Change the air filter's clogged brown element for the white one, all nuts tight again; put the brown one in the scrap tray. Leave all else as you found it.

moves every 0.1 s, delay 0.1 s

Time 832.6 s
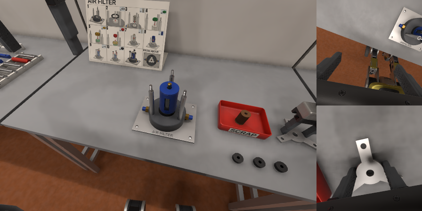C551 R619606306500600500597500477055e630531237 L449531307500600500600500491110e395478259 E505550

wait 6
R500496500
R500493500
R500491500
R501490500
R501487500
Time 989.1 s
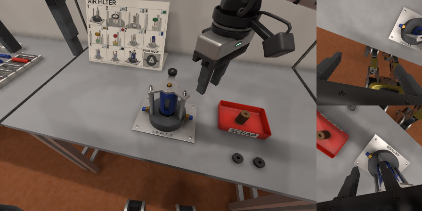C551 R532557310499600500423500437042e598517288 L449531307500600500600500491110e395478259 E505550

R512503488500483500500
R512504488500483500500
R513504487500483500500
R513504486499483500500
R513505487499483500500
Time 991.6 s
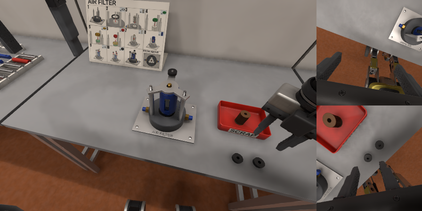C551 R567576285499600500567501426042e628531248 L449531307500600500600500491110e395478259 E505550

R512514495500483499500
R510514495500483500500
R509515495500483500500
R507516497500483500500
R506516498500483500500
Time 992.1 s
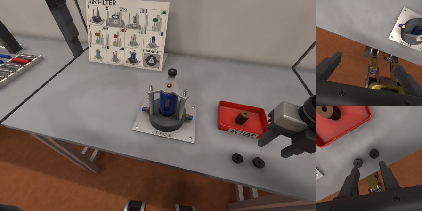C551 R573584282500600500587500451042e630532239 L449531307500600500600500491110e395478259 E505550

R505516497500483500500
R504517496500484500500
R504517497500488500500
R503517498500493500500
R502517500
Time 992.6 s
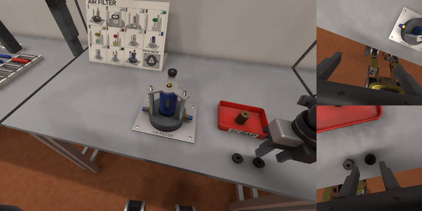C551 R575593281500600500597500476042e630532235 L449531307500600500600500491110e395478259 E505550

R502516500
R501513500
R501509500
R500505500
R500501500
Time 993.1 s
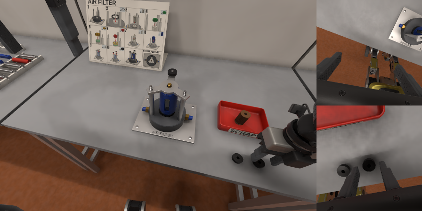C551 R576600281500600500597500477042e630534234 L449531307500600500600500491110e395478259 E505550

hold
hold
R499503499500493500496
R499507499500486500500
R498509499500484500500
R499509500500485500500
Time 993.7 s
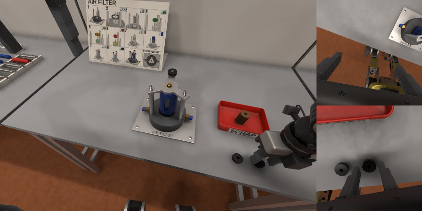C551 R576602281500600500600500490038e630534235 L449531307500600500600500491110e395478259 E505550

R499507499500490500500
R500505499
R500503500500499500500
hold
hold
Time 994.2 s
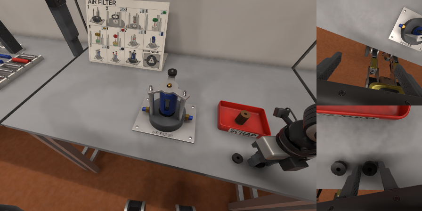C551 R575605281500600500600500502038e630535235 L449531307500600500600500491110e395478259 E505550

hold
R500499500501500500477
hold
R500500500500500500500
hold
hold
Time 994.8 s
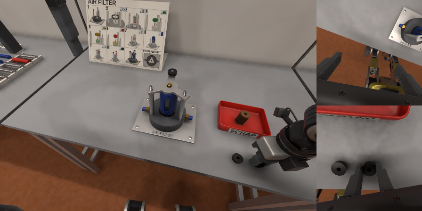C551 R575605281500600500600500502028e630535235 L449531307500600500600500491110e395478259 E505550

hold
R500496500
R500492500
R500489500
R500488500
R500485500
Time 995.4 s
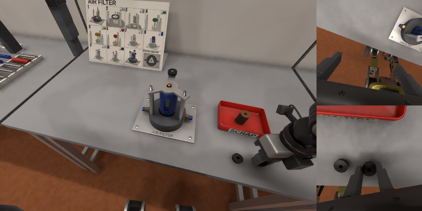C551 R575601280500600500600500502028e630535235 L449531307500600500600500491110e395478259 E505550

R500481500
R499477500
R498473500
R497468501
R497464501
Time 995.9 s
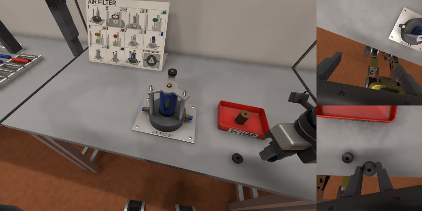C551 R575589280500600500600500502028e630532234 L449531307500600500600500491110e395478259 E505550

R495462503
R493460505
R488460508e496493528
R482461510
R475465513
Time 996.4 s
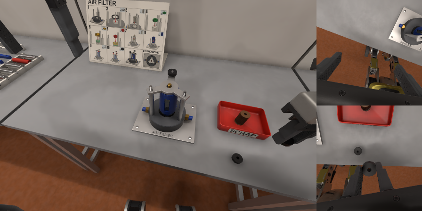C551 R571568283500600500600500502028e629530241 L449531307500600500600500491110e395478259 E505550

R470471515e482489550 Le500501500
R466477517
R464483517e476481543
R461489519e474475537
R460493520e472476534
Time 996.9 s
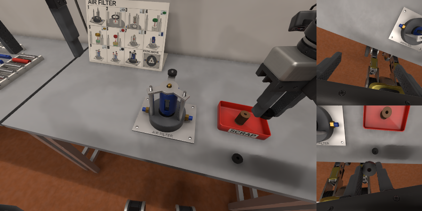C551 R553555291500600500600500502028e619523266 L449532307500600500600500491110e395478259 E505550

R461495518
R462496517
R462499518
R462501520
R461501520e465493523
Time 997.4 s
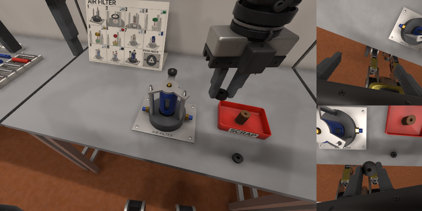C551 R532552301500600500600500502028e602514284 L449531307500600500600500491110e395478259 E505550

R461500519
R462499518
R463499517
R465500516
R468500516
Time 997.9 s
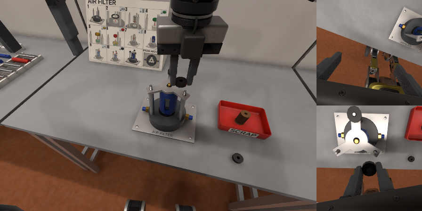C551 R512552311500600500600500502028e582512295 L449531307500600500600500491110e395478259 E505550

R471500514
R474501512
R478502510
R483504507
R488507505
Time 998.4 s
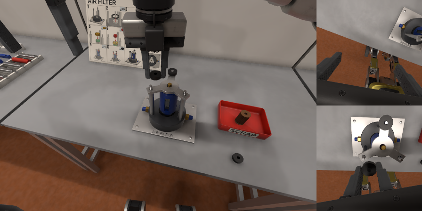C551 R498553318500600500600500502028e567511299 L449531307500600500600500491110e395478259 E505550

R492510503
R496509501
R499507500
R500506500
R501506500
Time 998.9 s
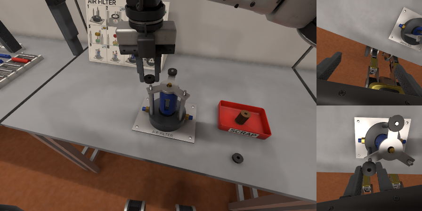C551 R495557319500600500600500502028e563513300 L449531307500600500600500491110e395478259 E505550

R500504500
hold
R500500500
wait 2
R500501500
R501502500
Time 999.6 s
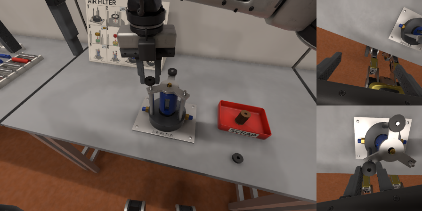C551 R495559319500600500600500502028e564514300 L449531307500600500600500491110e395478259 E505550

R501502500
R500502500
R500503500
R500503500
R500502500
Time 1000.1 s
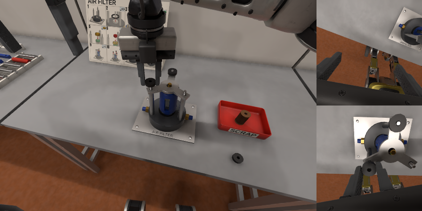C551 R495560319500600500600500502028e564515300 L449531307500600500600500491110e395478259 E505550

R500502499
R500502499
R500503500
R500503500
R500502500
